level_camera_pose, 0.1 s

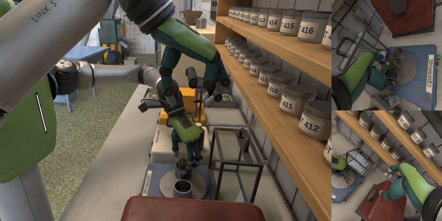R 43 150 369, 0 100 0, 100 0 10, 49, tips 15 15 124, 23 79 125, 6 79 125, -10 40 66, -21 39 60. L 57 437 577, 0 100 0, -61 0 80, 54, tips 15 -12 125, 24 -81 125, 7 -81 126, -10 -41 64, -22 -40 58. Camera 577, 0 43 90, 100 0 0
R511538342500600500600500510049t500500500i500500500m500500500r500500500l500500500 L514609394500600500439500580054t500500500i500500500m500500500r500500500l500500500

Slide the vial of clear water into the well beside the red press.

Ri500500499m500499499l500500499 L514607394500600500439500580054i499500500r500500501
